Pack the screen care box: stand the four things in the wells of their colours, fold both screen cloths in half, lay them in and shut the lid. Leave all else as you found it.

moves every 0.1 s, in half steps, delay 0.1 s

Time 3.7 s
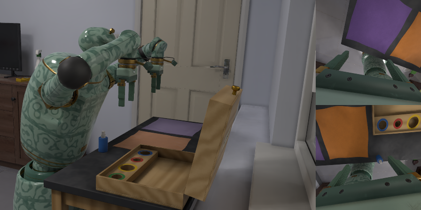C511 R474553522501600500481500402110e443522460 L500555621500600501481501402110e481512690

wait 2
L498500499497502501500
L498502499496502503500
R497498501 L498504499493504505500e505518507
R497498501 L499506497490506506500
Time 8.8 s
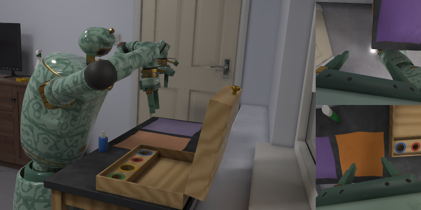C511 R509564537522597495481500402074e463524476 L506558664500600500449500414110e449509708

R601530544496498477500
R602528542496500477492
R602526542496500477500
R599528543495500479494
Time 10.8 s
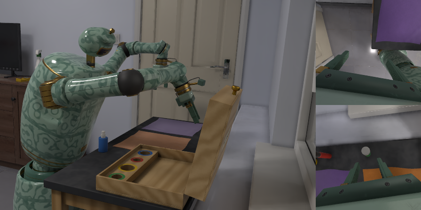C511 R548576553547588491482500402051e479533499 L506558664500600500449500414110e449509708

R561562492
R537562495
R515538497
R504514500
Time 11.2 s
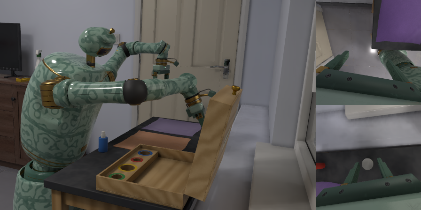C511 R557587552546588491482500402051e482541504 L506558664500600500449500414110e449509708

hold
R500498500500500500460
R498498499500500500460
R498498499500500500460
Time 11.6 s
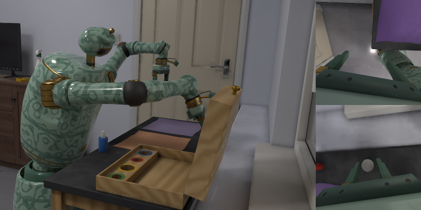C511 R558587552546588491482500402029e482541504 L506558664500600500449500414110e449509708

R498498499500500500490
R498492499500500500490
R494456494500500500490
R487418482
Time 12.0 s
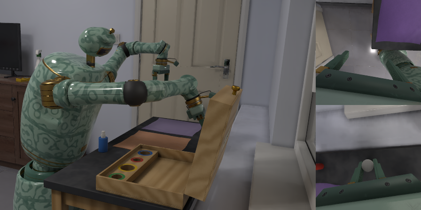C511 R557584552546588491482500402028e482539503 L506558664500600500449500414110e449509708

R467418457500506500500
R446446432500510500500
R436474417500512500500e459486413
R432490412499514502500
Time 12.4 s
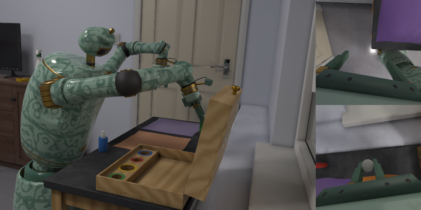C511 R546572537546588489475500403028e475532490 L506558664500600500449500414110e449509708

R430496411501514503500
R428496410501512503500
R429498409499512502500
R429498409499514502500
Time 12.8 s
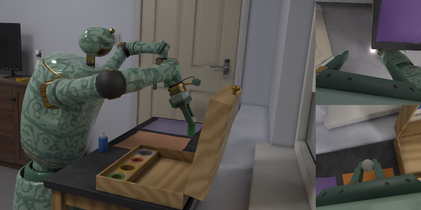C511 R532571518545588484467500406028e463531473 L506558664500600500449500414110e449509708

R431498410499514502500
R431498410501512503500
R430498411501512503500
R428496410500514500500
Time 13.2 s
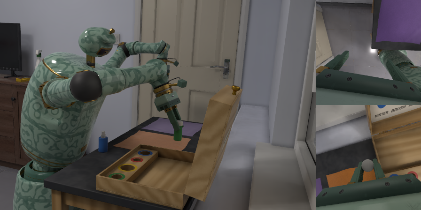C511 R520571502543588482460501408028e447532459 L506558664500600500449500414110e449509708

R428496410499514502500
R431498410499512502500
R433498411499512502500
R431498410500514500500
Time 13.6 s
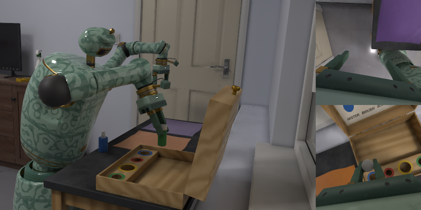C511 R505570480541588477451500413028e427536450 L506558664500600500449500414110e449509708

R428498410500514500500
R429498409499512502500
R431496410499512502500
R433496411499514502500
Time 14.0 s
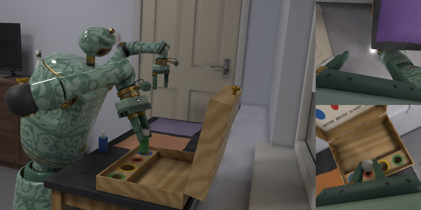C511 R490569462539588474444501417028e408542447 L506558664500600500449500414110e449509708

R431498410499514502500
R433502413499512502500
R448514433500510500500
R466524458
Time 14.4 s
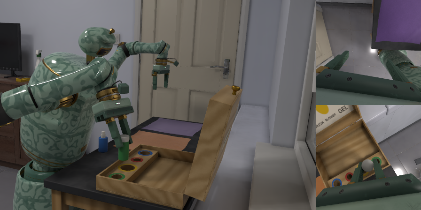C511 R480570447537588471438501422028e393549448 L506558664500600500449500414110e449509708

R484522480499504502500
R492512493
R498504499
hold
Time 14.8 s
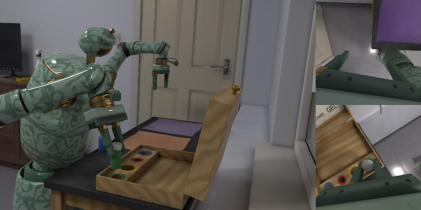C511 R477573444536588470437500423028e391551448 L506558664500600500449500414110e449509708

hold
hold
R502520501
R505538503
R504542502
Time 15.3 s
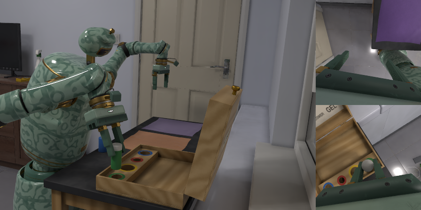C511 R478576444536589470436500423028e390551448 L506558664500600500449500414110e449509708

R499532502
R497532501
R497532501501500498510
R499522502
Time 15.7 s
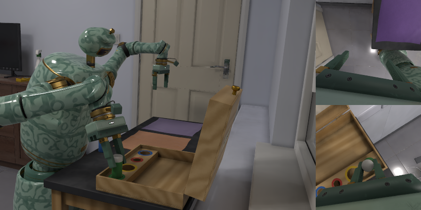C511 R478584444536588470436500423028e388552449 L506558664500600500449500414110e449509708

hold
hold
hold
hold
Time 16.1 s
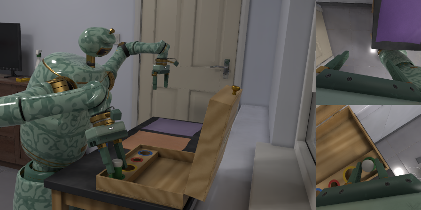C511 R478586445536588471436500423038e388552449 L506558664500600500449500414110e449509708

hold
R499458497
R500420500
R498408512501502503500
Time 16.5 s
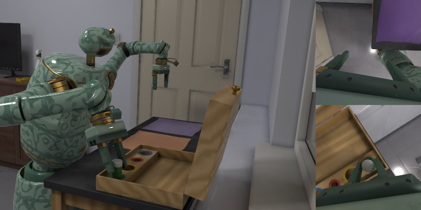C511 R478581444536588471436501423038e389551448 L506558664500600500449500414110e449509708

R495420527505504507504
R490442543513508514500
R487460557519512520503
R486472567522516521500
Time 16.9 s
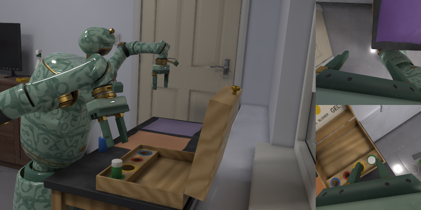C511 R476565453527593477432501426045e398546447 L506558664500600500449500414110e449509708

R486476572522516521503
R483476573521516523500e546466500 Le500500500
R482474574523516524503
R482474574524516522500
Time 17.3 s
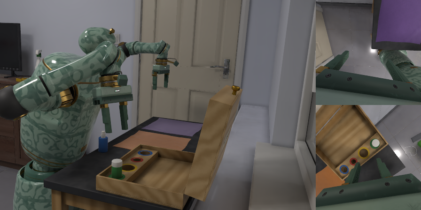C511 R474561466512598488425501433051e408540447 L506558664500600500449500414110e449509708

R484478571522514521500
R489486544513508514500
R495494518506504506500
hold
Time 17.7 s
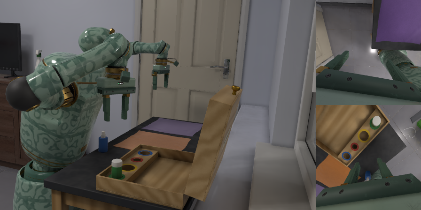C511 R471558477500600499420500440051e413536448 L506558664500600500449500414110e449509708

hold
R500498500
R497488501e495486502 L497490501e490472490
R497474501e491470504 L495474502e478438479
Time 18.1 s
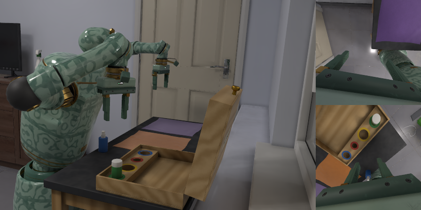C511 R471558477500600500420500440051e413536448 L506558664500600500449500414110e448507707

R495458502499500497500e488456505 L495456502501502498500e473416474
R495448502e490448506 L495448502e476414473
R497442501e492444507 L497444501e479416472
R498450499e492448507 L500450500e485430478
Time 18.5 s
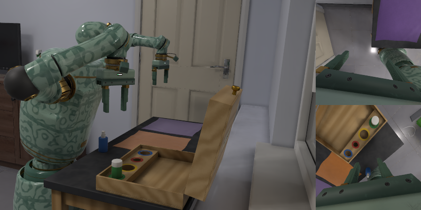C511 R470546478501600500420501440051e411525449 L505547664501600500449501414110e443489701

R498458499e493452505 L500456500e490442485
R498460499e493454505 L500460500e492446489
R500456500e493452505 L500458500e492444489
R500456500e493450508 L500458500e495446488
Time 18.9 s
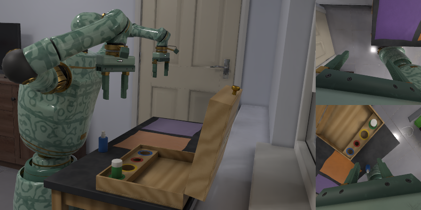C511 R470539477501600500420500440051e410515450 L505539664501600500449500414110e442477698

R500460500e492452507 L500460500e494448490
R500462500e494452506 L500462500e497450489
R503468499e494454506 L503466499e500452491
R503478499e495462504 L503478499499500502500e504460493
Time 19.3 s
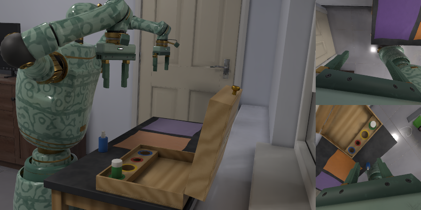C511 R470530477501600500420500440051e409505452 L506531664501600500449500414110e441467696

R503492499502500501500e498478504
Re502496501 L500500500
hold
hold
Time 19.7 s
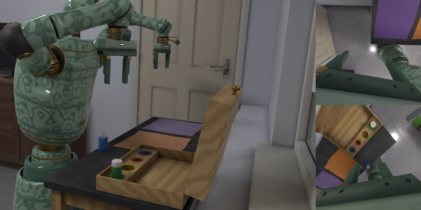C511 R471529477500600500420500440051e408502452 L506530664500600500449500414110e442464695

hold
R497498501 B500499499
B503491496
B508479491
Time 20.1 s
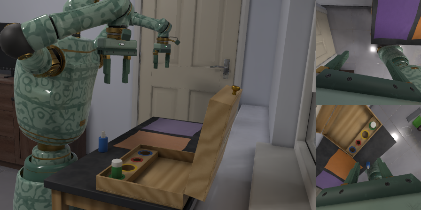C511 R470528476500600500420500440051e408502450 L507530663500600499449499414110e443464693

R499502493500500500500 B513467485
B517456480
B519448477
B521442474
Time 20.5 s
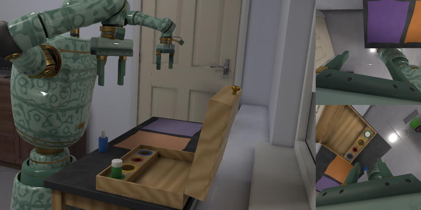C511 R468529457500600500417500444051e403502431 L512530641500600500445500417110e451464672

B522439472
B521440473
B520445476
B518453479
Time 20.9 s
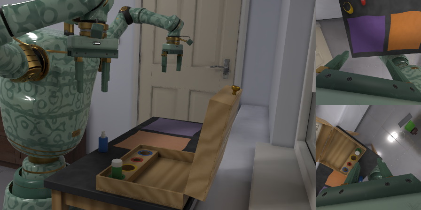C511 R461529423500600500413500451051e395502404 L519530604500600500439500421110e461464640

B514463483
B509475488
B504488495
hold
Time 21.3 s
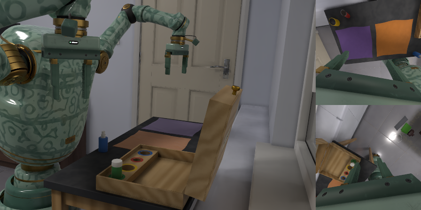C511 R456529405500600501411500454051e390502392 L522529583500600500435500424110e464464625

hold
hold
L499498497
hold
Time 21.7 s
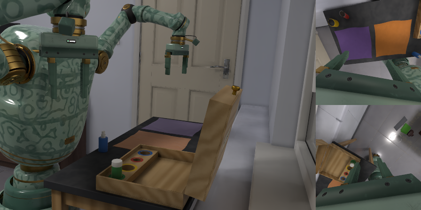C511 R456529406500600500411500454051e390502392 L522529584500600500435500424110e464464625

hold
hold
hold
hold
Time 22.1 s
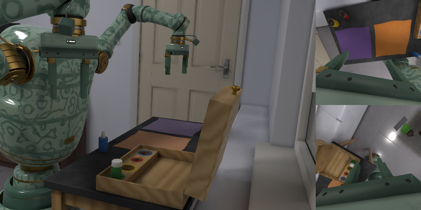C511 R456529406500600500411500454051e390502392 L522530584500600500435500424110e464464626

L500498504
L504496514499496497500
L508492527496492495500
L513488543492488493500
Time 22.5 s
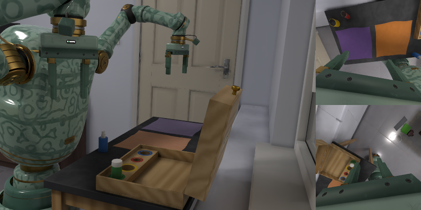C511 R456529406500600500411500454051e390502392 L523529587501600499437500422110e463465628

L516488559490484492500
L518488571491480491500
L519492581490478490500
L519500590485476490500
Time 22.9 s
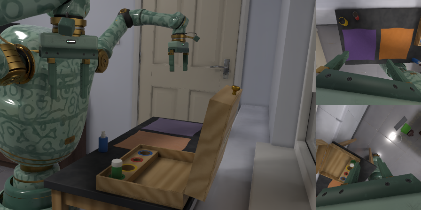C511 R456529406500600500411500454051e390502392 L527527601508599492448497414110e457471637

L515512597482474492500
L512526598481474494500
L514540592481476497500e480578553
L516556579483478498500e490590547
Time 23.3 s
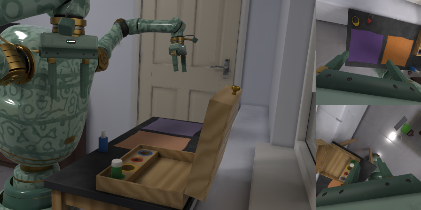C511 R456529406500600500411500454051e390502392 L530532621515597479464486408110e451485649

L518572562481482501500e499594538
L522582544482486504500e514598528
L527586522484492505500e527596517
L534588496486496504500e538588505
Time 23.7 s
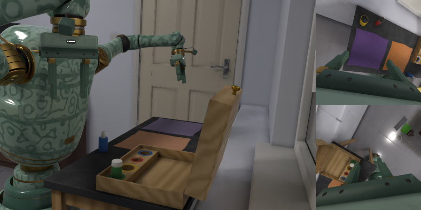C511 R456529406500600500411500454051e390502392 L534549630516593468473473408110e454505655

L541586475490502506500e554580493
L547574460494506506500e562568482
L550562446500510504500e567558473
L553546438506514501500e571540466
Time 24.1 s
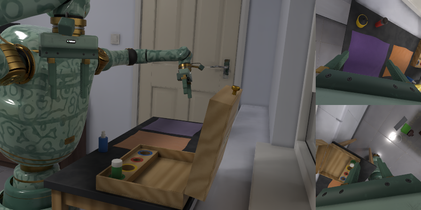C511 R456529406500600500411500454051e390502392 L544565622511592463471467410110e466520651

L554528434510516499500e570518459
L559510434514516496500e572506453
L556498439516516495500e569496449
L549488447519514494500e558486452
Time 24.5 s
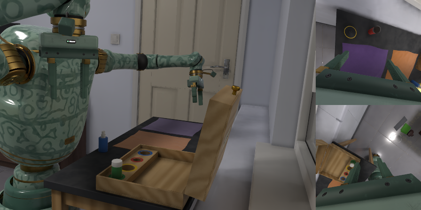C511 R456529406500600500411500454051e390502392 L556568609507595470460475412110e481522642

L546478457520512493500e547476455
L542472466521510491500e544472458
L536466472519510490500e534472464
L529468480516508491500e523474471
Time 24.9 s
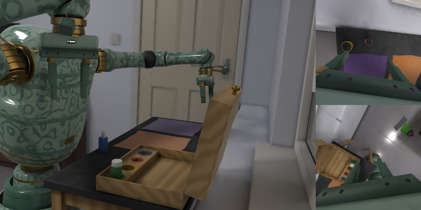C511 R456529406500600500411500454051e390502392 L565563601511598484452491413110e490517633

L524472486513504493500e518478476
L518476492510502494500e509482484
L509484496506502497500e508488489
L504492497
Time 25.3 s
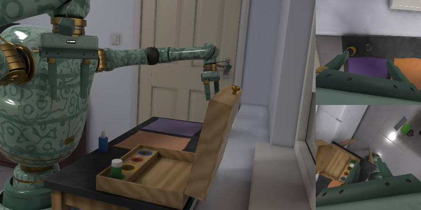C511 R456529406500600500411500454051e390502392 L569558599514599491449499414110e493513629

L500498500501500498500
hold
hold
hold
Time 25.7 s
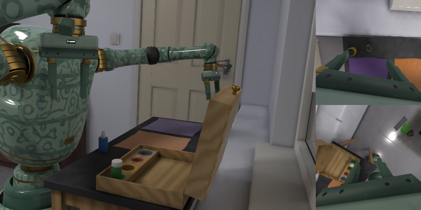C511 R456529406500600500411500454051e390502392 L569558599515598491449500414110e493513629

hold
L499544497500500500460
L500590496500500500460
L507614492499502502460
L513608489500500500477
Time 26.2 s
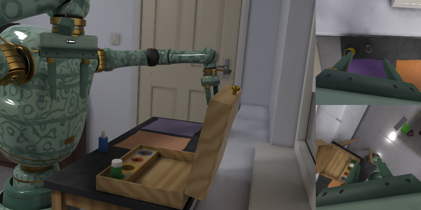C511 R456529406500600500411500454051e390502392 L569570598515599491449500414070e494518629

L513598489
L510580494
L506548497498502499500
hold
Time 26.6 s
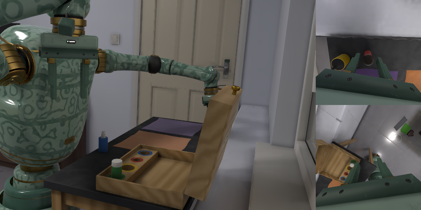C511 R456529406500600500411500454051e390502392 L572589597514599492449500414048e496525625

hold
L497498501501500498460
L499498502500500500460
L500498500500500500460
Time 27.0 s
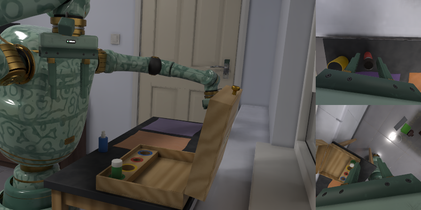C511 R456529406500600500411500454051e390502392 L572590596515599491449500414027e496525625

hold
L498492499
L493456492e496476507
L486420481e494462511
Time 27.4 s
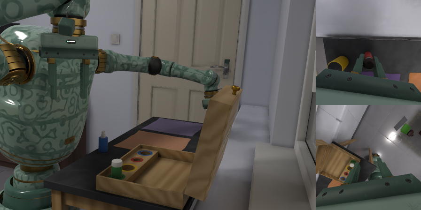C511 R456529406500600500411500454051e390502392 L572586596515598491449500414026e496523626

L467420457e493464512
L450444434499502502500
L439474416499504502500
L435488410499504502500
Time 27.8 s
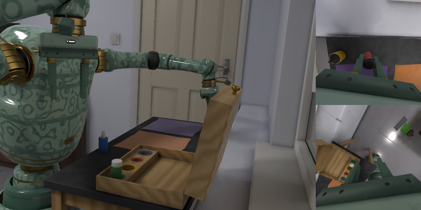C511 R456529406500600500411500454051e390502392 L565574586515598491448500415026e494518628

L434496409499504502500
L433496406499504502500
L433496406499504502500
L433496406497504501500e517486473
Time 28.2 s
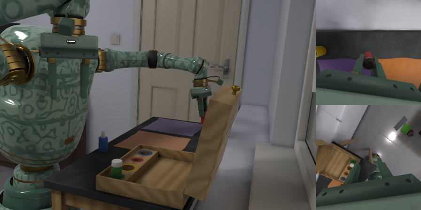C511 R456529406500600500411500454051e390502392 L552574567515598491446501416026e496517626

L432496408497504501500
L432496408499504502500
L434496409499504502500
L434496409499504502500
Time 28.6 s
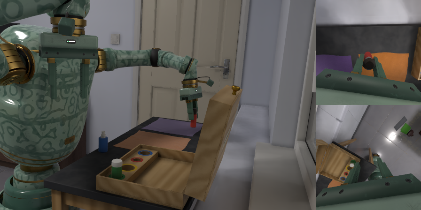C511 R456529406500600500411500454051e390502392 L538573548515598491444501417026e500514617

L434494409499506502500
L434494412
L434496412497504501500
L435496410497504501500
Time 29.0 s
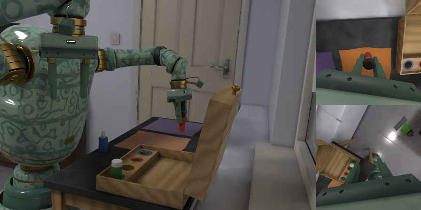C511 R456529406500600500411500454051e390502392 L525572529514599490442501419026e506511604

L434496409499504502500
L435496410499504502500
L435496410499504502500
L434494412500504500500
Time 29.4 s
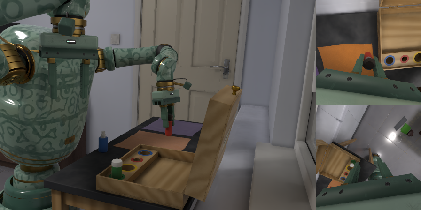C511 R456529406500600500411500454051e390502392 L512572509513599490439500420026e509508585

L434494412498504499500
L434496412497504501500
L437496411499504502500
L440500414500504500500
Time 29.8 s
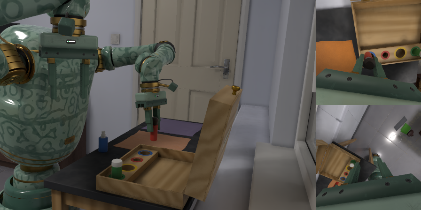C511 R456529406500600500411500454051e390502392 L498571490513599490437500422026e506506564

L451510435498504499500
L468520459
L487520482
L497514494
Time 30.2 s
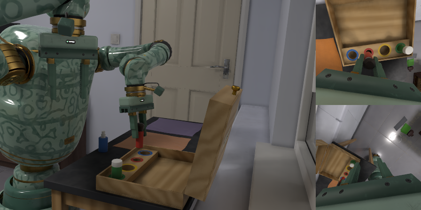C511 R456529406500600500411500454051e390502392 L490574478513599489436500423026e503508553

hold
hold
hold
hold
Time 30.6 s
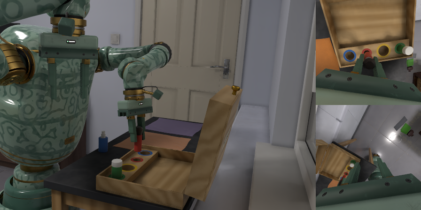C511 R456529406500600500411500454051e390502392 L490575478513598489436500423026e503508553

L500524504
L498548508
L496550507
L498534504
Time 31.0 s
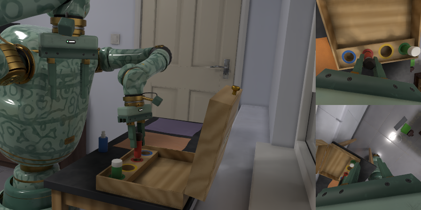C511 R456529406500600500411500454051e390502392 L490583479513598489436500423026e504513553

L497530501
L499534502500500500510
L500524500
hold
